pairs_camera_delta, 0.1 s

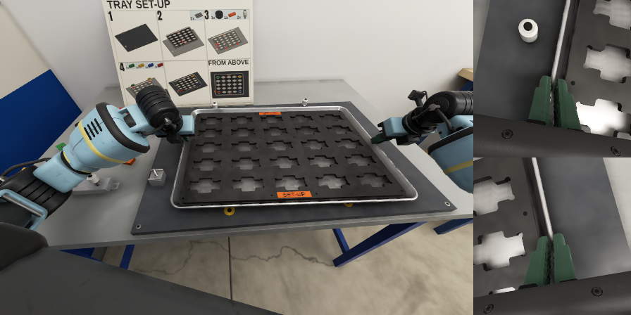R 471 -58 589, -2 25 97, 100 -1 2, 6. L -178 -66 597, -1 22 98, 100 -3 2, 6. Base. Camera 433, 0 -68 -73

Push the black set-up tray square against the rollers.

R: position x=-15 y=-13 z=+14 rotation rx=+0.5 ry=-1.0 rz=-1.2 grip=-1 | L: position x=-20 y=-1 z=+0 rotation rx=+0.0 ry=-1.7 rz=-1.2 grip=-2 | base forward=+0 left=+0 turn_left=+0.0
